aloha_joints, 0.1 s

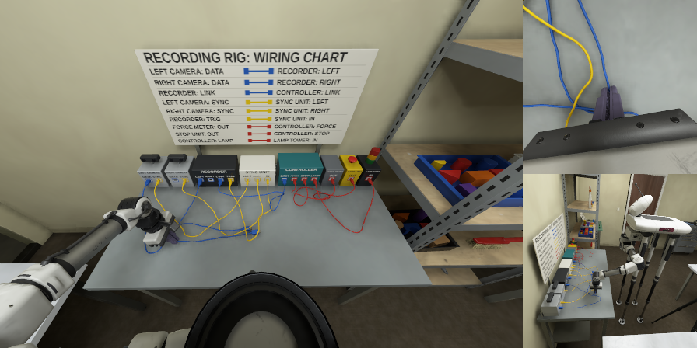R joints -101 93 111 105 -98 -68 91, 537 334 13, 0 -17 -99, -100 2 0, 3. Torso joints 679. Base. Head 0 46. Camera 250 0 672, 70 0 -72, 0 -100 0
[-1.766, 1.628, 1.944, 1.840, -1.704, -1.194, 1.588, 0.03, 0.679, 0.000, 0.000, 0.000, 0.000, 0.798]

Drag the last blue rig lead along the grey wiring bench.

[-1.765, 1.629, 1.940, 1.840, -1.708, -1.195, 1.587, 0.00, 0.679, 0.000, 0.000, 0.000, 0.002, 0.798]
